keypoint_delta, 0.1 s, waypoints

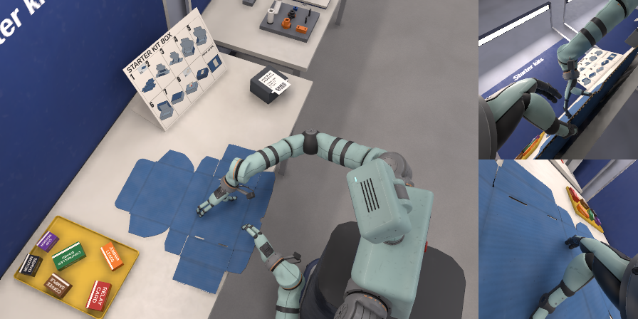R -73 1338 596, -1 100 0, -89 -1 -46, 81, tips 13 -31 89, 18 110 90, 3 111 91. L 40 1281 474, -52 62 59, 41 79 -46, 55, tips 13 -3 104, 18 -70 105, 4 -71 105. Base. Camera 2137, 0 86 51, 100 0 0

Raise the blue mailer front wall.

R501505502499500496498498498t501500500i499501500m501498501 L491489504493487507506511492t499490500i500500500m500499500 B500500500
